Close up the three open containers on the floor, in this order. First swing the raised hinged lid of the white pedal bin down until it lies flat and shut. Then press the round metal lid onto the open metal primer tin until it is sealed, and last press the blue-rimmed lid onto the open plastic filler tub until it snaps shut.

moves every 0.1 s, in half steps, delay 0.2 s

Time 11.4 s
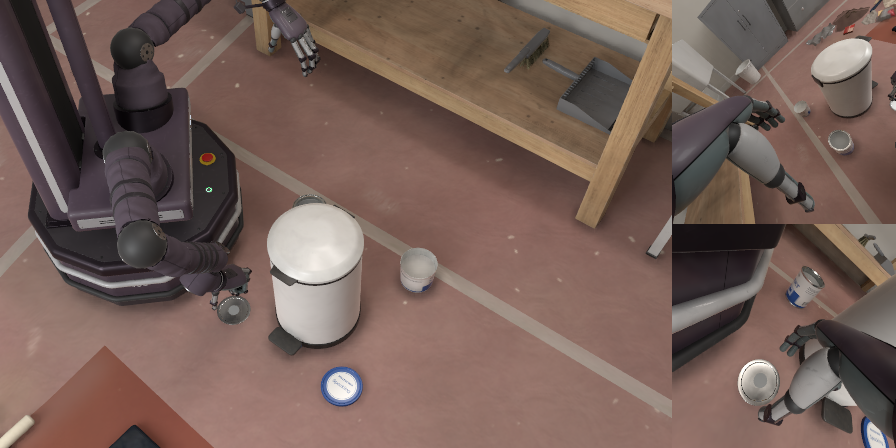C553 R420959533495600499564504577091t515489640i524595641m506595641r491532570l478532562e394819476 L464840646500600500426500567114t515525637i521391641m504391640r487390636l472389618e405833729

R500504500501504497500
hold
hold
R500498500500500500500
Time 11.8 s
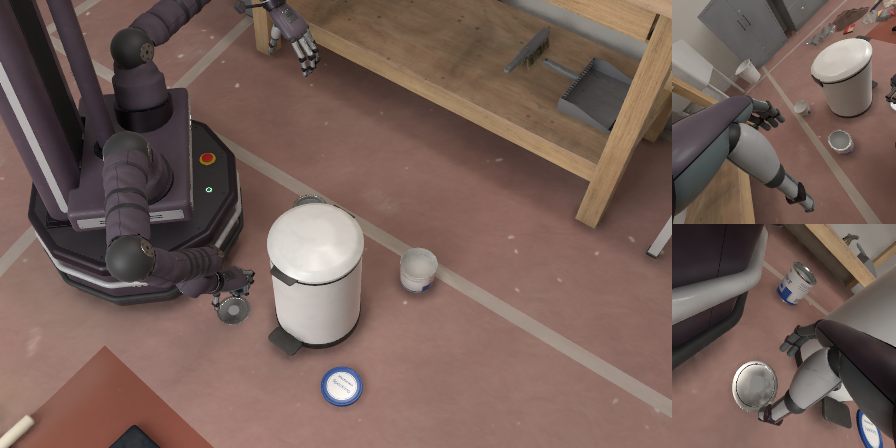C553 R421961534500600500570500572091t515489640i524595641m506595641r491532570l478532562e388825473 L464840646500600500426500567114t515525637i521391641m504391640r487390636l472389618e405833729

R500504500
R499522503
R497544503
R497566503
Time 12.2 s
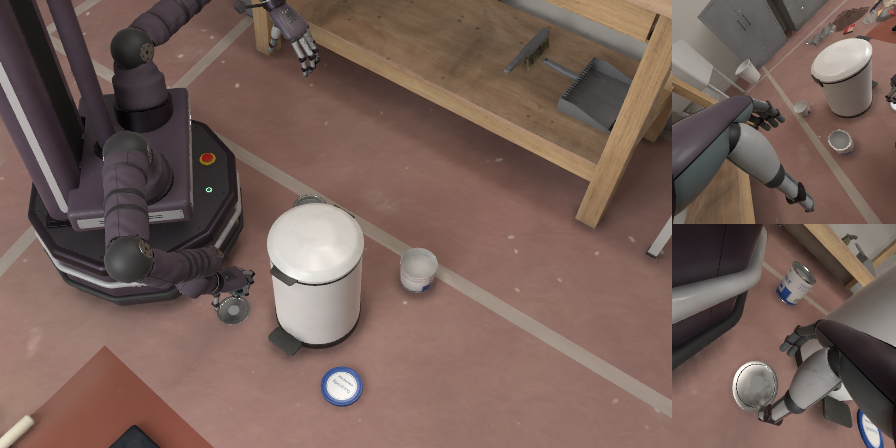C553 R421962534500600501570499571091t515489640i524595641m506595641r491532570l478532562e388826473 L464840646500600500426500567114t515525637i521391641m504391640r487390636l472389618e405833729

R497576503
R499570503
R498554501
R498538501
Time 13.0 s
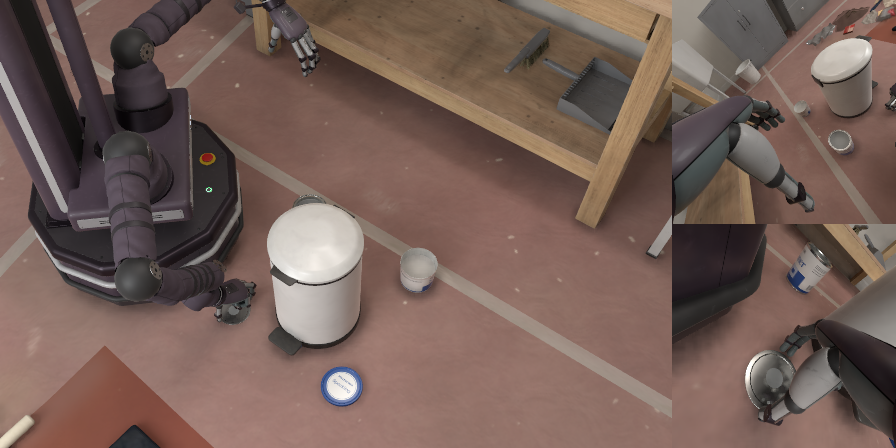C553 R421979535500600501570499572091t515489640i524595641m506595641r491532570l478532562e389843472 L464840646500600500426500567114t515525637i521391641m504391640r487390636l472389618e405833729

hold
Rt500505500i500496500m500495500
hold
Ri500495500
Rt500504500i500495500m500495500
Rt500499500i500495500m501500500
Ri500495500
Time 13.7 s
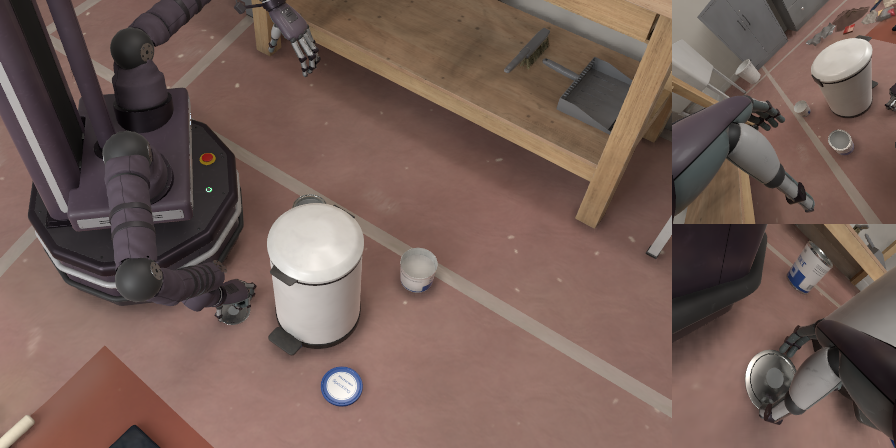C553 R421979535500600501570499572085t515492640i524591641m506593641r491532570l478532562e389843472 L464840646500600500426500567114t515525637i521391641m504391640r487390636l472389618e405833729

Rt500504501i499498500m500498500
Rt500510501i499496500m500496500r500500497l500500498
Rt500515501i499494500m499493499r500500496l500500497
Rt500515501l500500497
R500498500r500501496l500500497
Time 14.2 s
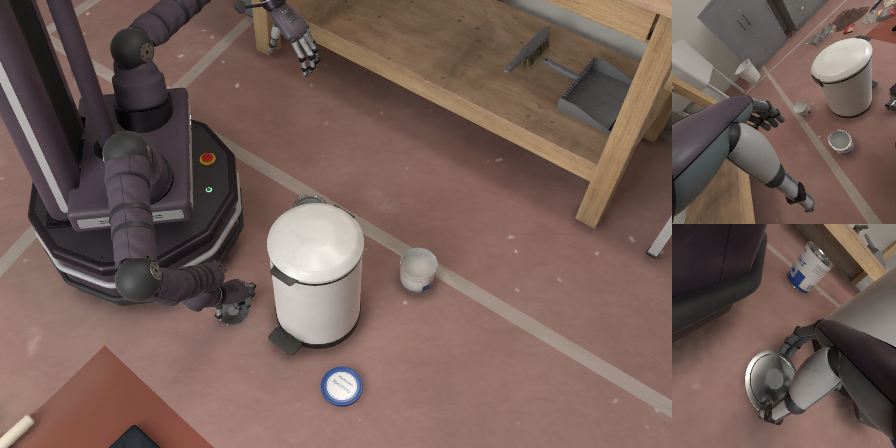C553 R421979535500600501570499572084t515492640i524590641m506592641r491532569l478532562e389844472 L464840646500600500426500567114t515525637i521391641m504391640r487390636l472389618e405833729

R500496500l500501497
R500494500r500501497l500501497
R500482500r500501497l500501497
R500470500500498500500
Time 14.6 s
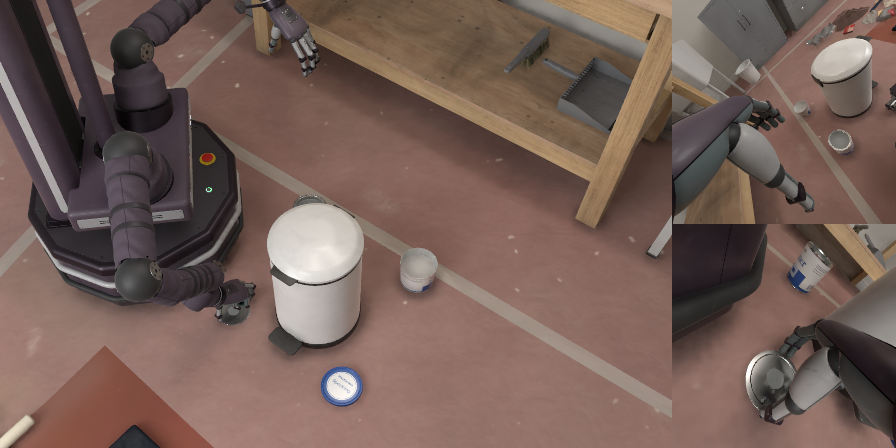C553 R421979535500600501570499572084t515492640i524590641m506592640r491533564l478532558e389843472 L464840646500600500426500567114t515525637i521391641m504391640r487390636l472389618e405833729

R505452507500492500500r500501497l500501497
R512438519500484500500
R524424542500472500500r500501497l499501498
R536418565500464500500
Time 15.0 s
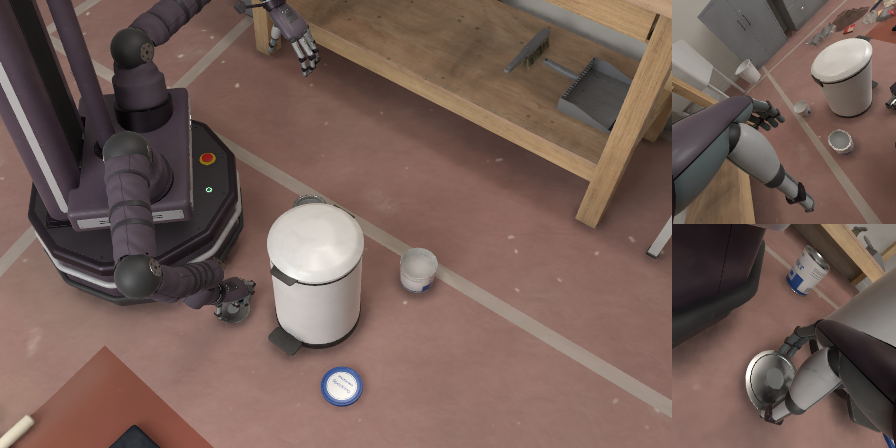C553 R421975535500600501569500572084t514492640i524590641m506592640r491534561l478533554e390839472 L464840646500600500426500567114t515525637i521391641m504391640r487390636l472389618e405833729

R544418588500460500500
R546422600500460500500r500501499l500501499
R547426606500464500500
R545432611500468500500
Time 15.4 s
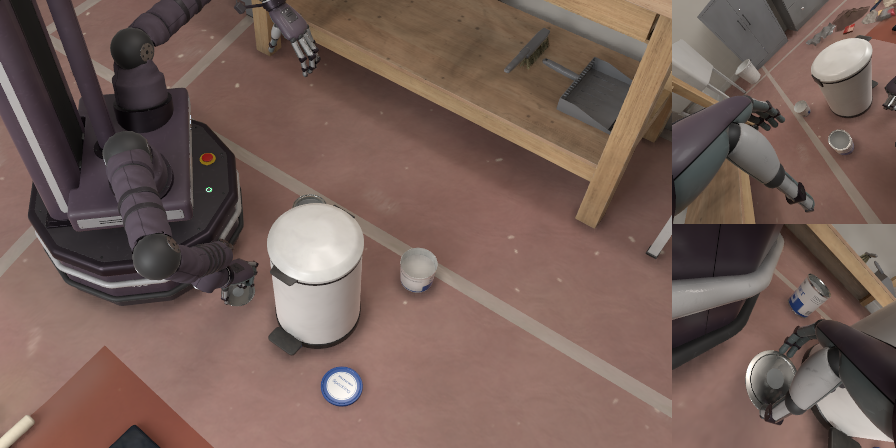C553 R426963544500600501555499583084t514492640i524590641m506592640r491535558l477534553e404827478 L464840646500600500426500567114t515525637i521391641m504391640r487390636l472389618e405833729

R544434614500478500500
R545438616
R550440613500502500500
R559444610500516500500e568460593
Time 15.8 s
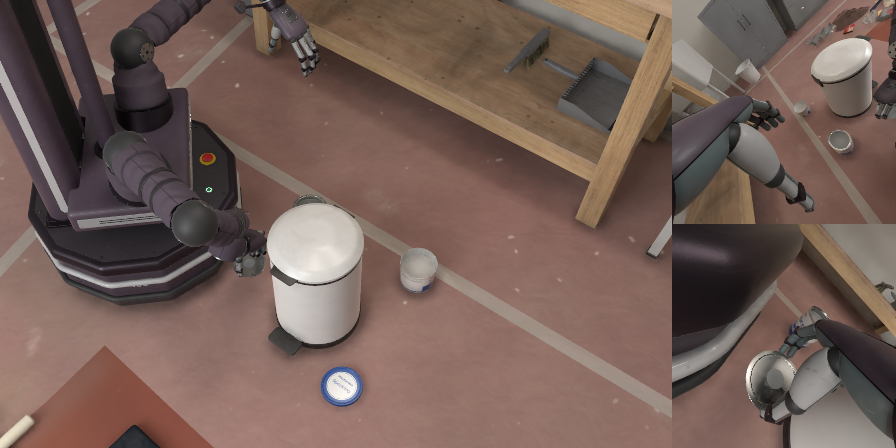C553 R433952562500600500539500592084t514492640i524590641m506592640r491536557l477535552e424816493 L464840646500600500426500567114t515525637i521391641m504391640r487390636l472389618e405833729

R571448602500528500500
R584452595502538499500
R596458588502542499500
R605464579502544499500
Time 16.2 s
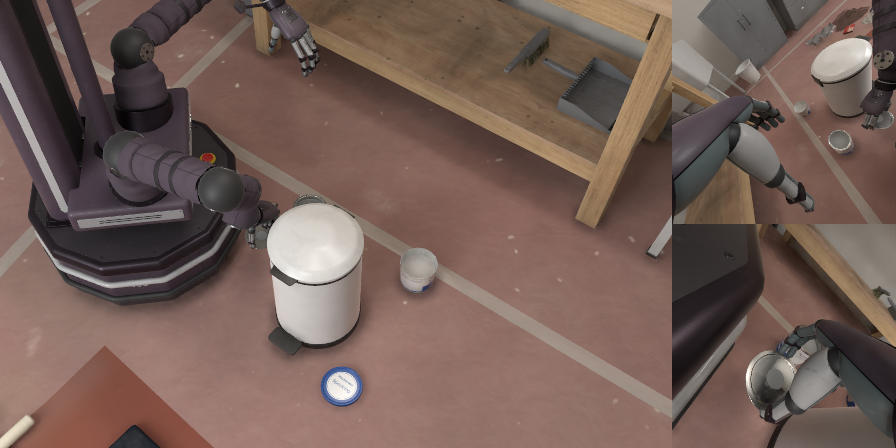C553 R443942579500600500544500590084t514492640i524590641m506592640r491536557l477535552e436808508 L464840646500600500426500567114t515525637i521391641m504391640r487390636l472389618e405833729

R612472574500544500500e538484584
R616480568500542500500
R616490564499540498500
R616500558499538498500
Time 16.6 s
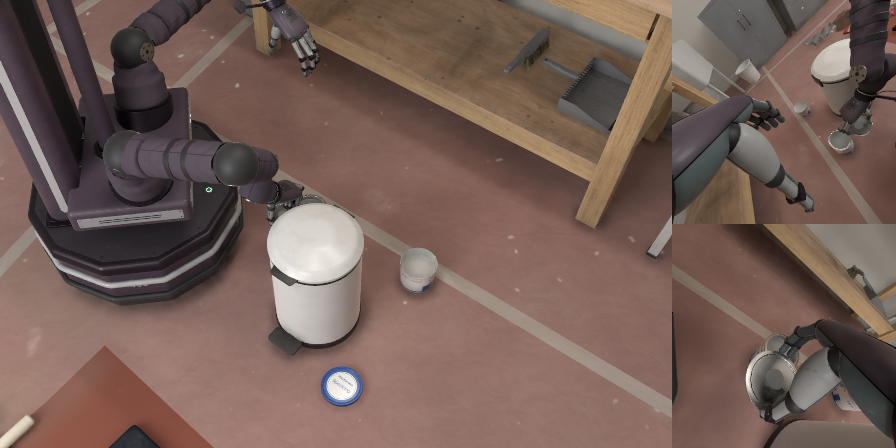C553 R459937593500600501564500576084t514492640i524590641m506592640r491536557l477535552e443804522 L464840646500600500426500567114t515525637i521391641m504391640r487390636l472389618e405833729

R594514547499532498500
R568526532499526498500
R538526519502518499500
hold
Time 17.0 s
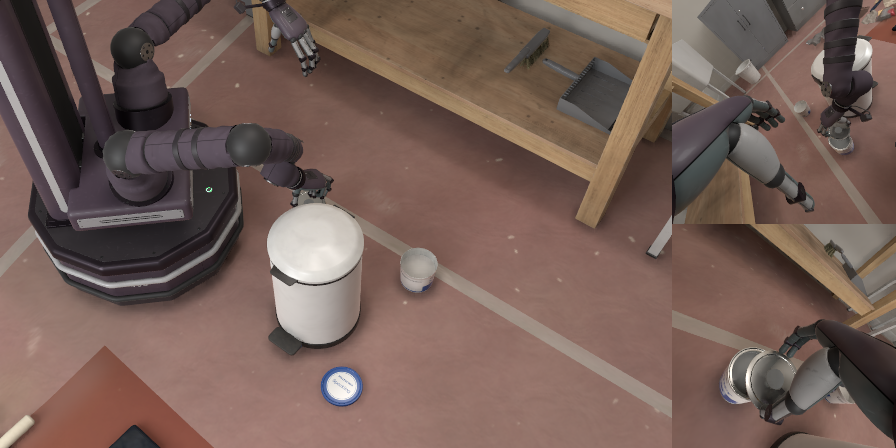C553 R478936603500600500580500561084t514492640i524590641m506592640r491536557l477535552e449805536 L464840646500600500426500567114t515525637i521391641m504391640r487390636l472389618e405833729

hold
hold
R500500500499500498500
hold
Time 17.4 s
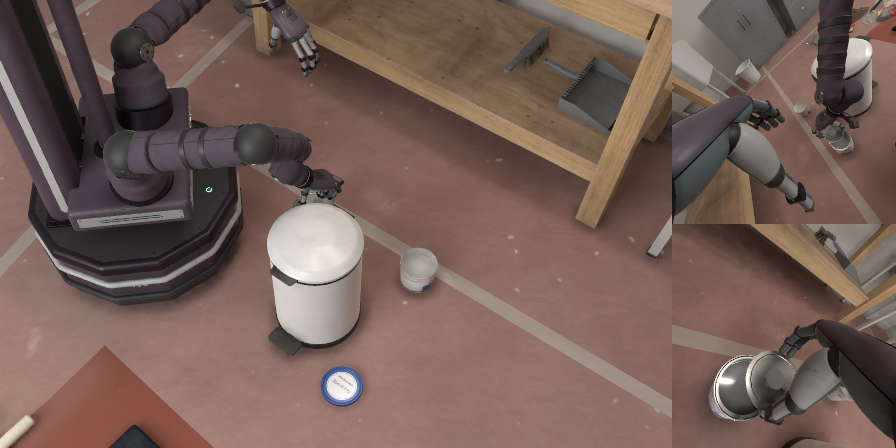C553 R483940605500600501584500554084t514492640i524590641m506592640r491536557l477535552e451809539 L464840646500600500426500567114t515525637i521391641m504391640r487390636l472389618e405833729

hold
hold
hold
hold
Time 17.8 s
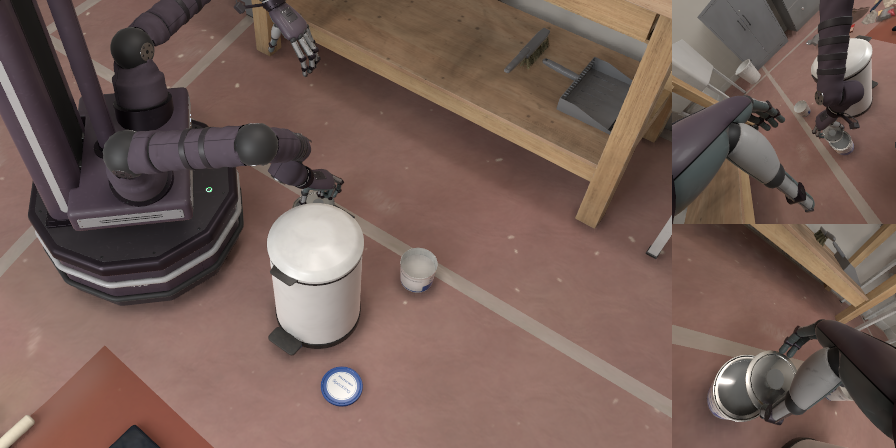C553 R483940605501600500584499554084t514492640i524590641m506592640r491536557l477535552e451809539 L464840646500600500426500567114t515525637i521391641m504391640r487390636l472389618e405833729

R499496498
Re499502498
hold
hold
R500498500
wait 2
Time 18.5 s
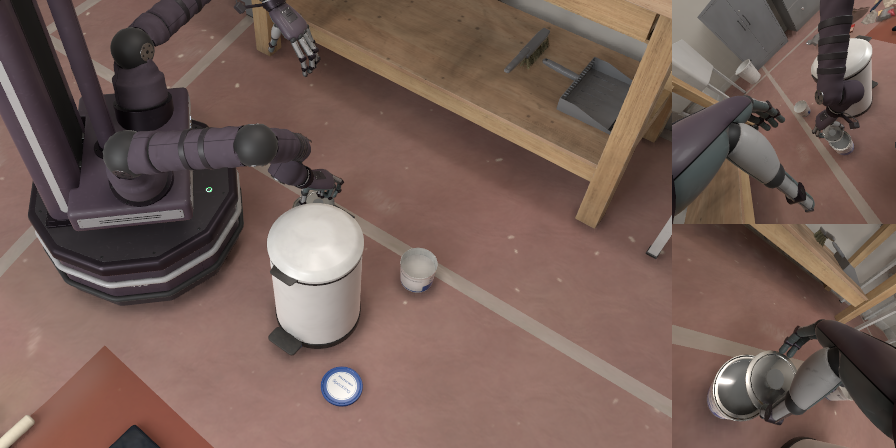C553 R483940605501600500584499554084t514492640i524590641m506592640r491536557l477535552e451809539 L464840646500600500426500567114t515525637i521391641m504391640r487390636l472389618e405833729

R488506507
R474516515499500498500
R463528520500500496500
R461534521500500494500e516554496
R472534516
R482532510
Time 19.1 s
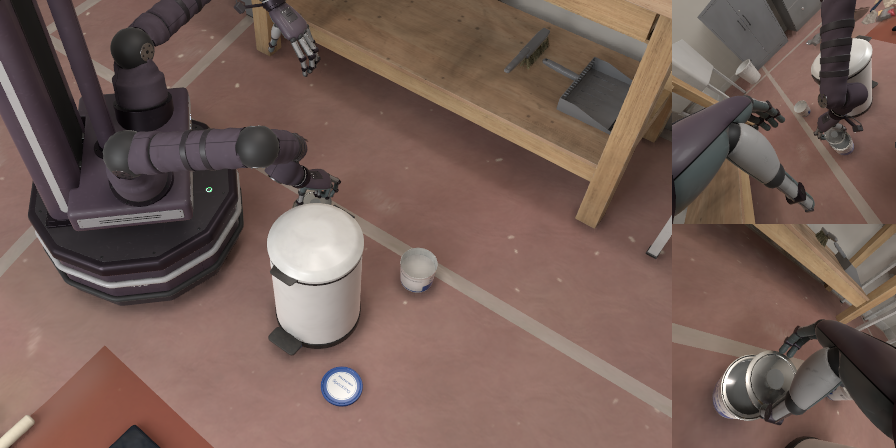C553 R480942607501600500584499554084t514492640i524590641m506592640r491536557l477535552e452812539 L464840646500600500426500567114t515525637i521391641m504391640r487390636l472389618e405833729

R493526503
R498520501
R500512500
hold
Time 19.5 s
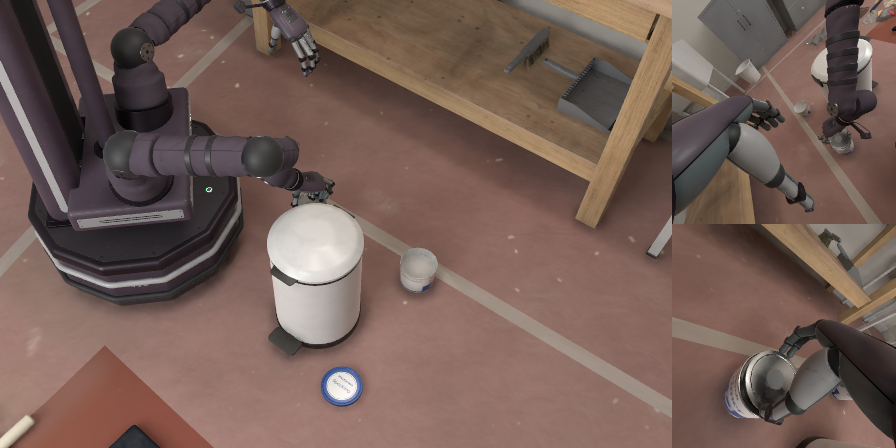C553 R476947609503600500584497554084t514492640i524590641m506592640r491536557l477535552e454819539 L464840646500600500426500567114t515525637i521391641m504391640r487390636l472389618e405833729

hold
hold
hold
Rt501509502i500498500m500497500r500499503l500499502
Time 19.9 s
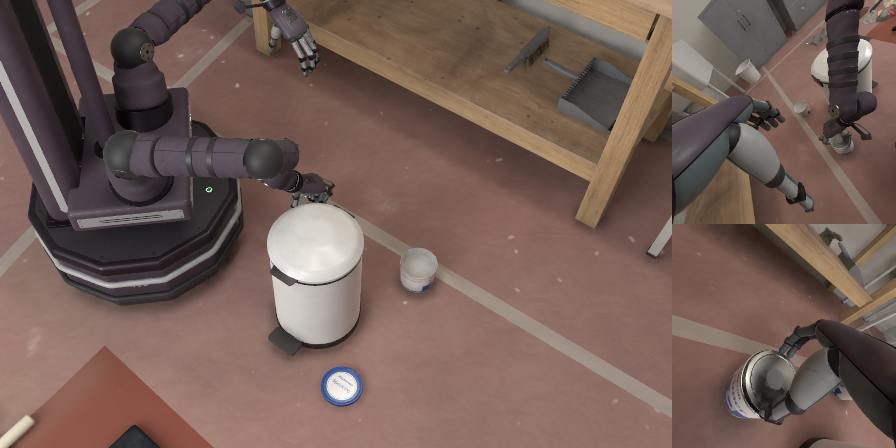C553 R476949609503600500584497554084t515492640i524590641m506592640r491536557l477535552e454821539 L464840646500600500426500567114t515525637i521391641m504391640r487390636l472389618e405833729

Rt500499501i500505500m500504500r500498506l500498505
Rt500492500i500510500m500508500r501495509l500499508
Rt500491499i500511500m500509500r500497509l500499507
Rt500491499i500506500r500499507l500499505
Rm500502500l501498503
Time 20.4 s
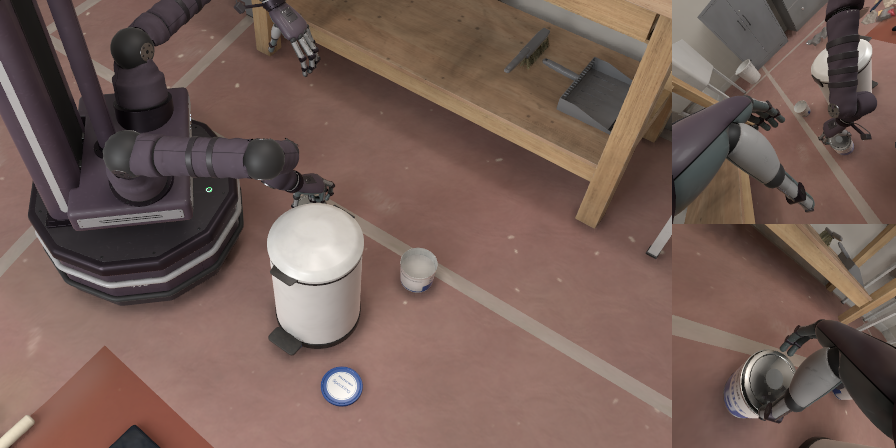C553 R476949609503600500584497554095t515488640i524597641m506598641r492532565l477534558e454821539 L464840646500600500426500567114t515525637i521391641m504391640r487390636l472389618e405833729

Rt500499500
Rl500499501
R500496500
R500492500
R500486500
R498480501
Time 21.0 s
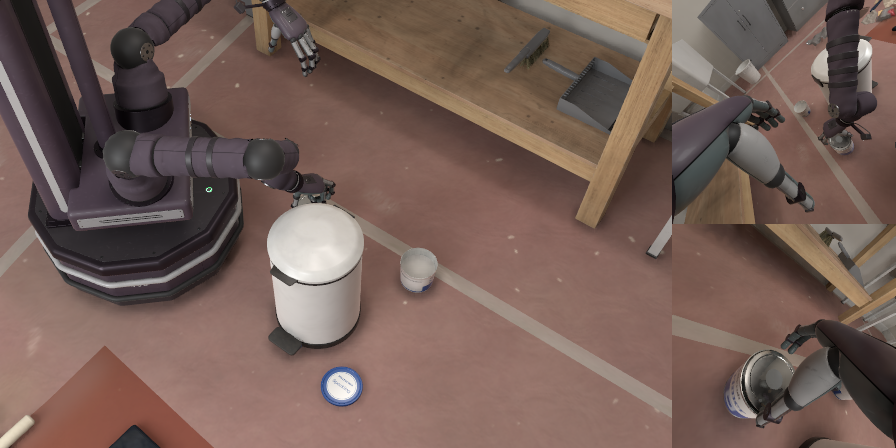C553 R476949609503600500584497554104t515483640i524601641m506601641r491532570l478531562e454821539 L464840646500600500426500567114t515525637i521391641m504391640r487390636l472389618e405833729

R498478501
R498478501
hold
hold
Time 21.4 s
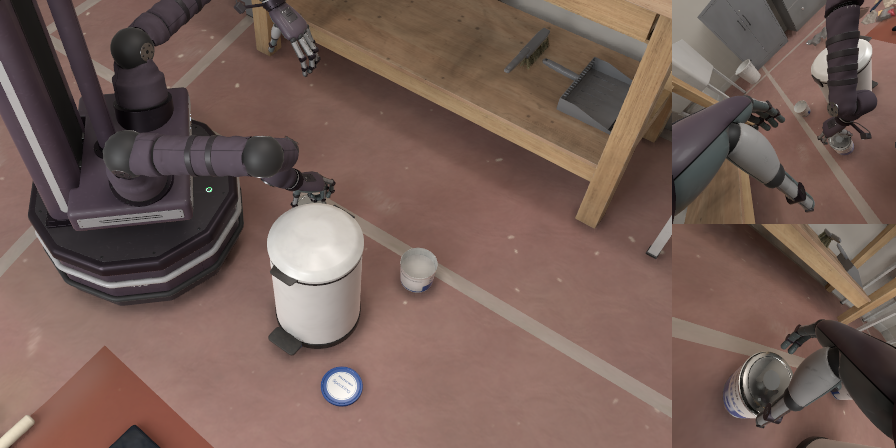C553 R476947609503600500584497554104t515483640i524601641m506601641r491532570l478531563e454819539 L464840646500600500426500567114t515525637i521391641m504391640r487390636l472389618e405833729

hold
hold
R501498497t500505500i500495500m500494500
R501498497501500502500t500511500i500489500m500488500
R500498496t500511500i500489500m500488500
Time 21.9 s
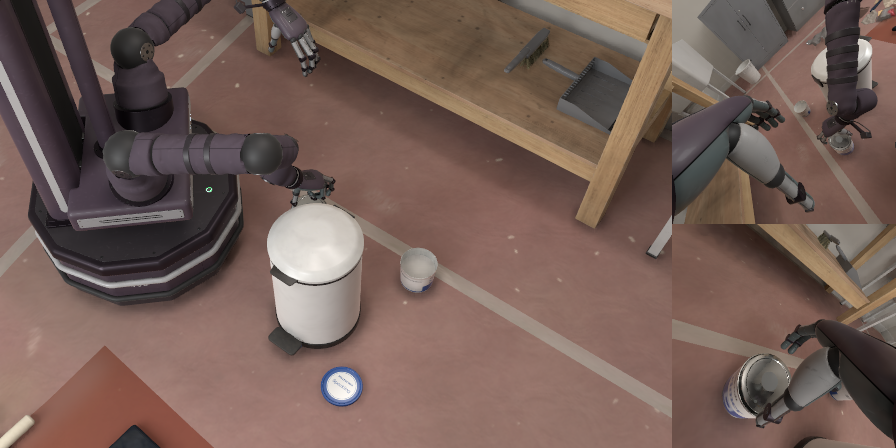C553 R476945609503600500584497554104t515483640i524601641m506601641r491532570l478531563e453817539 L464840646500600500426500567114t515525637i521391641m504391640r487390636l472389618e405833729

R498498496502500504500t500510500i500489500m500489500
R498498496500500504500t500504500i500496500m500495500
R498500496t500503500i500495500m500496500
R499510498t500503500i500499500
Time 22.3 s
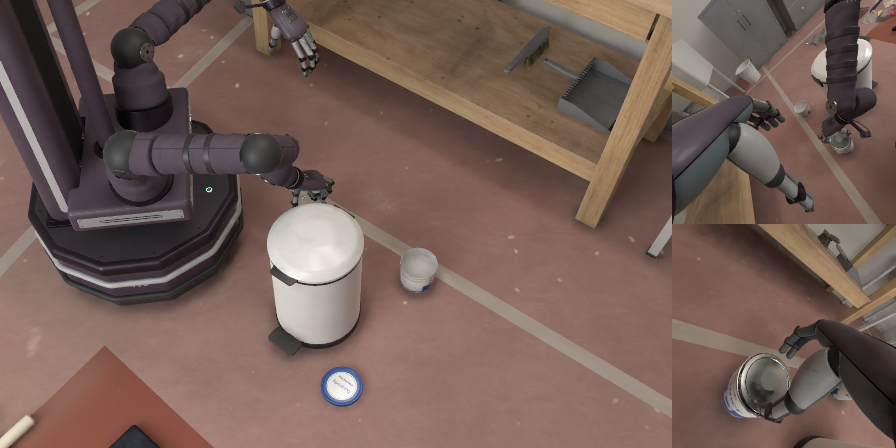C553 R476945609502600500584498554078t515495640i524589641m506588641r491532570l478531563e453816539 L464840646500600500426500567114t515525637i521391641m504391640r487390636l472389618e405833729

R499520498t500511500i500495499m500495499r500500498l500501498
R498526501t500502500i500498500m500498500r500499500l500501500
R500526500t500509500i500494499m500495499r500500498l500500498e506530493
R500522500t500496499i500501500m500502500r500500501l500499501
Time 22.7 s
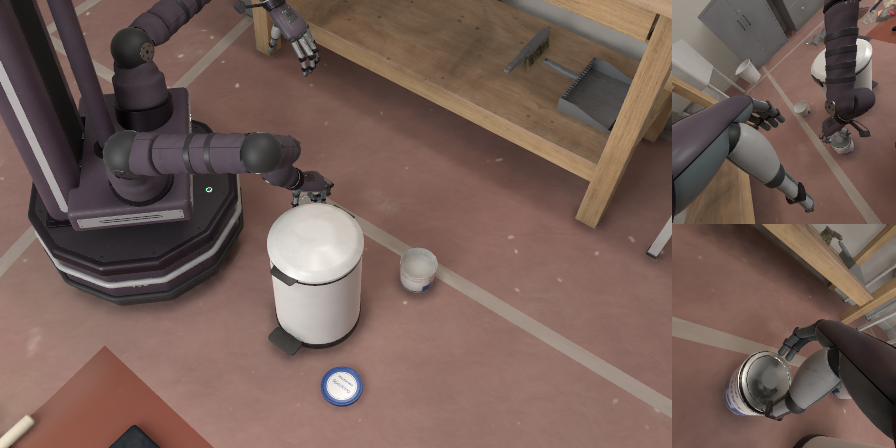C553 R476946608501600500584499554068t515501640i524584641m506584640r491532570l478532562e453817540 L464840646500600500426500567114t515525637i521391641m504391640r487390636l472389618e405833729

R500518500i500502500
R499518498t500494500i500504501
R497522499t500494500i500505501
R497522497i500506501
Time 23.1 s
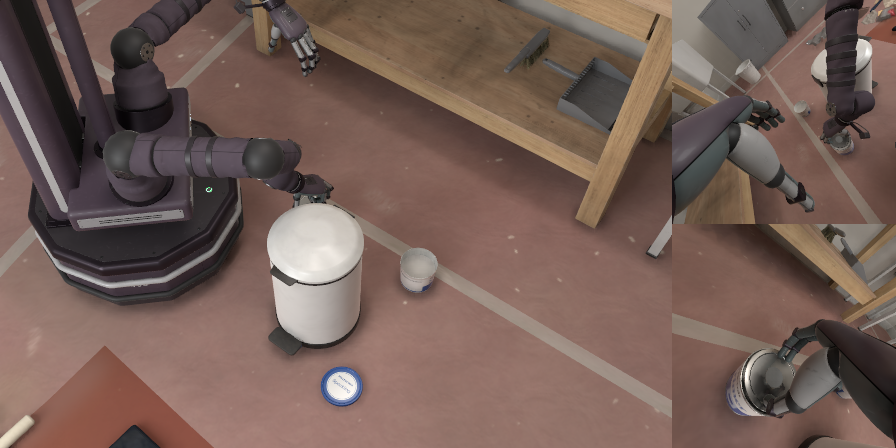C553 R476949608501600500584499554063t515504639i524580640m506583640r491532569l478531562e454821539 L464840646500600500426500567114t515525637i521391641m504391640r487390636l472389618e405833729

Rt500494500m501502501
Ri501508501
Rt501494500i501509501
Rt501494501i501510502
R494520496500500500500t501493501i501511502m500503502
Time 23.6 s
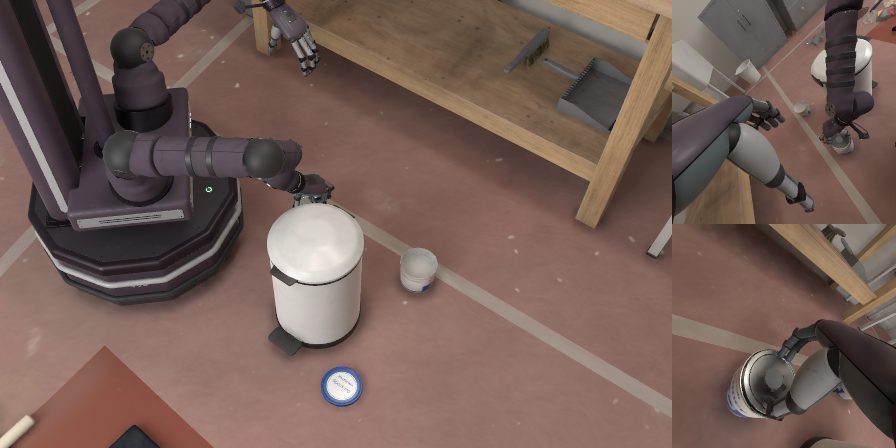C553 R476950609501600500584499554064t515502639i523579640m506583640r491532570l478531562e454821539 L464840646500600500426500567114t515525637i521391641m504391640r487390636l472389618e405833729

R494508496i501512502
R493484494500502500500t501492500i501512501
R488450488502502499500i501511500m500503501
R483406481504504498500t500498500e469418472
R479374470504504498500t499504500i499495499m500499499e451386460
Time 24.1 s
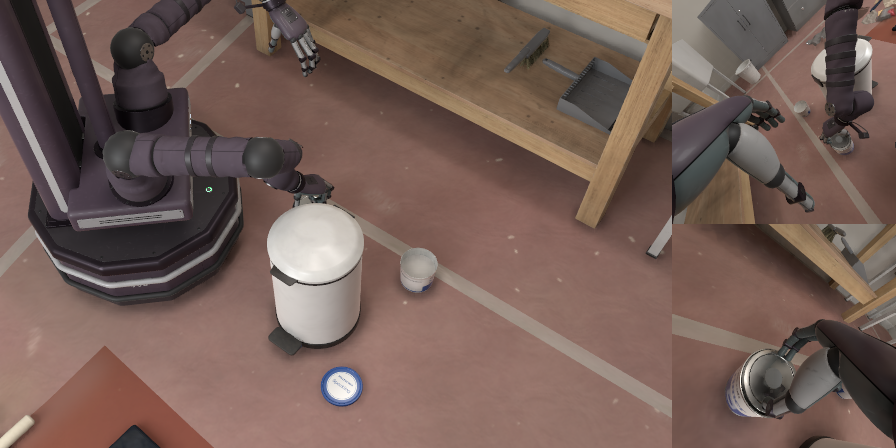C553 R476949608500600500584500554073t516498640i524586641m507585641r491532570l478531562e454820539 L464840646500600500426500567114t515525637i521391641m504391640r487390636l472389618e405833729

R473364457504504500500i499492500m500498499
R473364446506502500500t500504500i499493500
R474364439506502500500t500502500
R476366432507504501500i500499500
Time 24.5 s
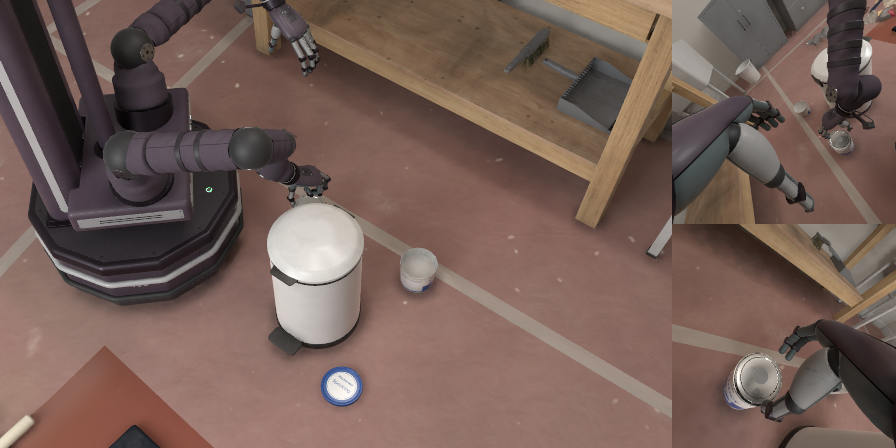C553 R473932604501600502585498552073t515498640i524587641m506585641r491532570l478531562e447805534 L464840646500600500426500567114t515525637i521391641m504391640r487390636l472389618e405833729

R478370427507504501500e370370466
R484374420507504501500e358378473
R488378414506504500500
R493382407506506500500
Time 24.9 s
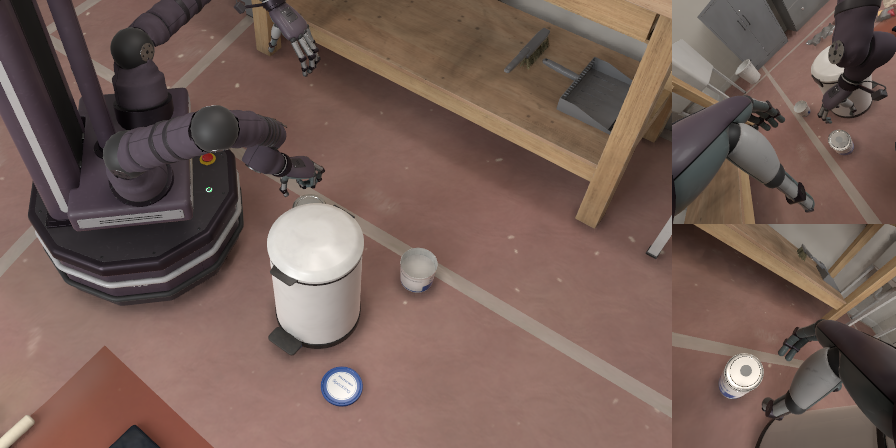C553 R469911594502600506586496550069t515500640i524585641m506584641r491532570l478531562e430782527 L464840646500600500426500567114t515525637i521391641m504391640r487390636l472389618e405833729

R499386400506506500500
R507392393508506499500
R515398387508506499500
R521410380506506500500
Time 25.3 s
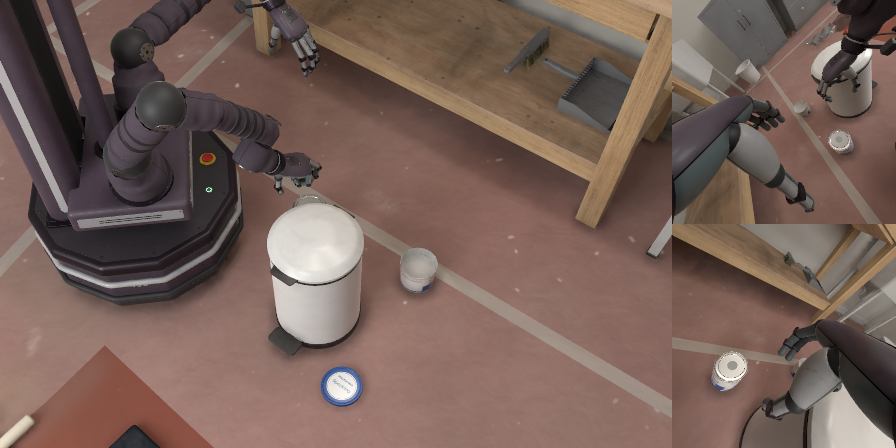C553 R468891579502600509588494548069t515500640i524584641m506584641r491532570l478531562e405765526 L464840646500600500426500567114t515525637i521391641m504391640r487390636l472389618e405833729

R527422374504506500500
R535438368504506500500
R542452363502506499500
R548468362502506499500
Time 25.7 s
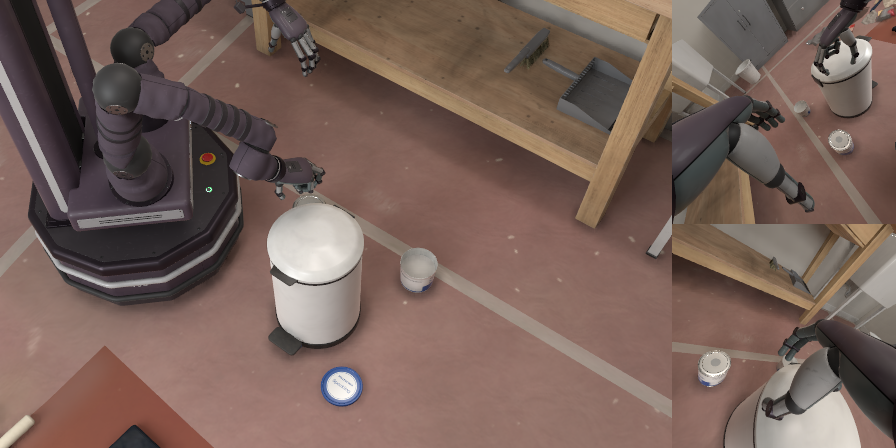C553 R471876561504599513589491545069t515500640i524584641m506584641r491532570l478531562e387758529 L464840646500600500426500567114t515525637i521391641m504391640r487390636l472389618e405833729

R553482363
R557498363
R560512364499502498500
R561528368497500499500
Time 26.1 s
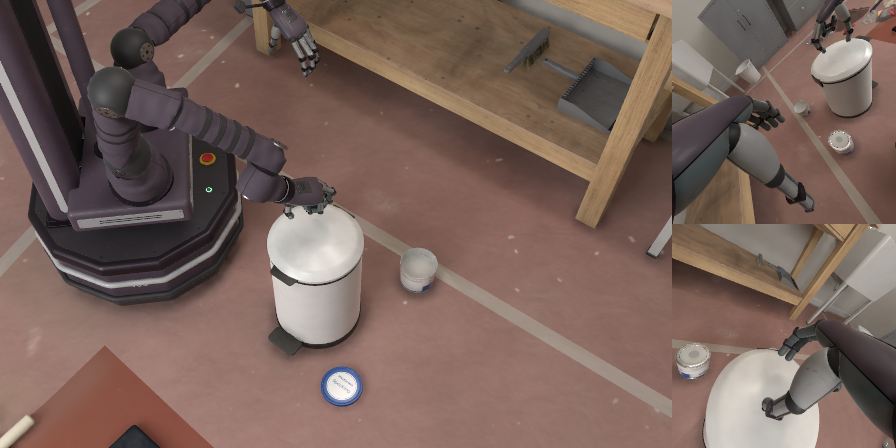C553 R479869539504599515590490542069t515500640i524584641m506584641r491532570l478531562e387758526 L464840646500600500426500567114t515525637i521391641m504391640r487390636l472389618e405833729

R561544372495500498500
R557558378495498498500
R554570382495496498500
R548582388495494498500
